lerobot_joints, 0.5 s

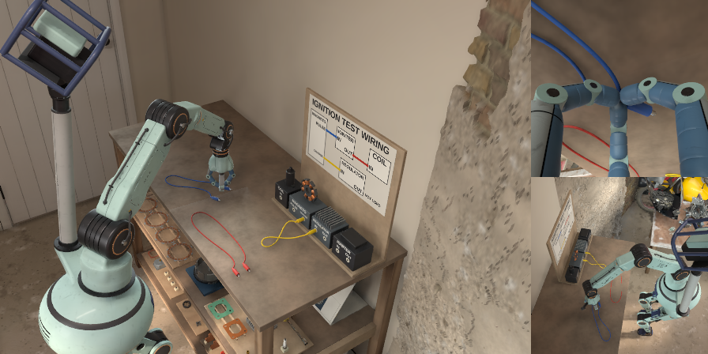R joints -27 37 84 -6 55 87, 478 247 34, -6 -4 -100, 56 -83 0, 3, tips 0 -8 132, 9 4 132, -9 4 132. Torso joints 244. Base. Camera -294 -1181 1258, 46 67 -59, 83 -56 1
{"j1.pos": -26.8, "j2.pos": 37.1, "j3.pos": 83.7, "j4.pos": -6.0, "j5.pos": 55.2, "j6.pos": 86.5, "grip.pos": 2, "thumb_x.pos": 0.0, "thumb_y.pos": -8.1, "thumb_z.pos": 131.8, "index_x.pos": 9.1, "index_y.pos": 4.3, "index_z.pos": 132.0, "middle_x.pos": -9.0, "middle_y.pos": 4.1, "middle_z.pos": 132.3, "t1.pos": 244.4, "forward.pos": 0.0, "left.pos": 0.0, "turn_left.pos": 0.0}

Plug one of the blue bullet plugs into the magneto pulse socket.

{"j1.pos": -19.4, "j2.pos": 32.1, "j3.pos": 87.6, "j4.pos": -6.4, "j5.pos": 53.6, "j6.pos": 64.9, "grip.pos": 0, "thumb_x.pos": 0.0, "thumb_y.pos": -5.3, "thumb_z.pos": 129.9, "index_x.pos": 4.1, "index_y.pos": 2.2, "index_z.pos": 129.0, "middle_x.pos": -4.6, "middle_y.pos": 2.5, "middle_z.pos": 129.8, "t1.pos": 244.4, "forward.pos": 0.0, "left.pos": -0.1, "turn_left.pos": 0.0}
